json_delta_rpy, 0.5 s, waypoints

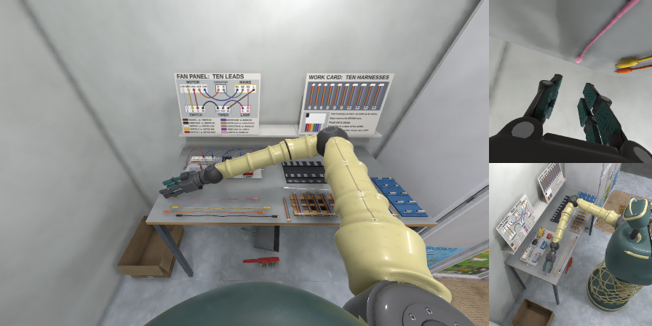R 708 153 70, 21 92 -33, -98 22 1, 40. Base. Head -18 40. Camera 131 -27 638, 73 -24 -64, -31 -95 0

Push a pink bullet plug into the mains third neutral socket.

{"arm": {"position": {"x": 0.9, "y": 0.2, "z": -7.5}, "rotation": {"roll": 0.1, "pitch": 0.1, "yaw": 0.0}, "grip": 0.18}, "base": {"forward": 0.0, "left": 0.1, "turn_left": 0.0}}
